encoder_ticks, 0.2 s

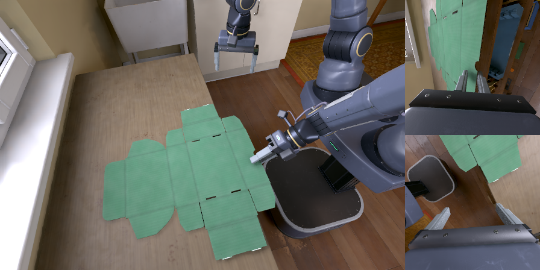R joints -15 18 -15 100 -17 64 -57, 441 -247 162, 0 0 -100, 91 -42 0, 110. L joints -19 52 11 130 -134 60 58, 454 49 15, 77 0 -64, -64 0 -77, 22. Torso joints 477. Base. Camera 673 332 612, -10 -58 -81, -97 24 -5
1879,2249,1878,3181,1854,2781,1396,110,1832,2636,2178,3532,519,2733,2712,22,477,0,0,2048

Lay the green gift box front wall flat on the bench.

1880,2249,1878,3180,1854,2781,1396,110,1829,2616,2180,3530,536,2717,2693,18,477,0,0,2048
